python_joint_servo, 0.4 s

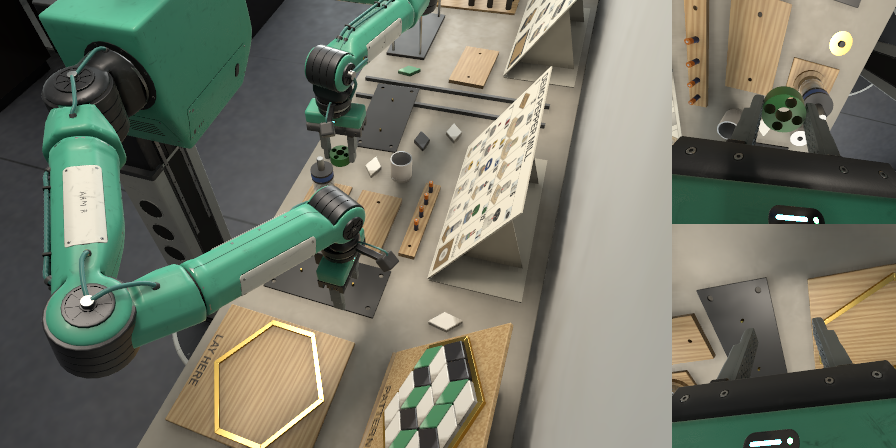R joints 83 55 -100 117 -101 78 -117, 499 -255 130, 0 0 -100, 0 -100 0, 60. L joints 78 22 -87 125 80 -95 16, 388 15 193, 0 0 -100, -100 -7 0, 43. Torso joints 773. Base. Camera 759 -744 975, -30 57 -77, 93 37 -10
right.servo_j([1.457, 0.961, -1.749, 2.036, -1.755, 1.357, -2.045])
right.gripper.move(0.060)
left.servo_j([1.358, 0.384, -1.519, 2.174, 1.392, -1.655, 0.278])
left.gripper.move(0.043)
torso.move(0.773)
base.move(0.000, 0.000, 0.000)

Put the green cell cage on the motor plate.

right.servo_j([1.458, 0.967, -1.749, 2.046, -1.758, 1.358, -2.040])
left.servo_j([1.360, 0.382, -1.519, 2.182, 1.391, -1.658, 0.288])
left.gripper.move(0.033)
base.move(-0.027, -0.022, 0.094)
